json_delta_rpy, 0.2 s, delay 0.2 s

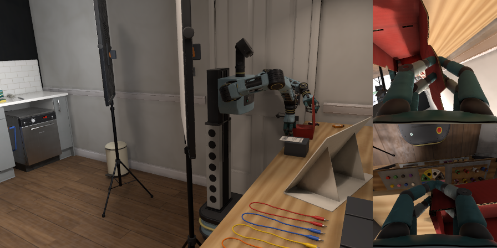R 365 63 845, 3 -1 -100, 10 100 0, 0, tips 19 -4 129, 19 5 130, -19 9 130, -19 -9 130. L 467 304 959, 46 -66 -59, 89 29 37, 0, tips 18 9 129, 19 -5 130, -19 -2 128, -19 11 130. Base. Camera 742 -1769 1392, -52 82 -25, 85 53 -4

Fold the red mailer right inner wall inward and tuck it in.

{"left": {"position": {"x": -2.8, "y": 15.0, "z": 12.7}, "rotation": {"roll": -0.1, "pitch": 2.6, "yaw": 0.0}, "thumb": {"thumb_x": 0.0, "thumb_y": 10.2, "thumb_z": 3.1}, "index": {"index_x": 0.0, "index_y": -14.2, "index_z": 6.1}, "middle": {"middle_x": 0.0, "middle_y": -12.2, "middle_z": 5.2}, "ring": {"ring_x": 0.0, "ring_y": 16.2, "ring_z": 6.1}}}
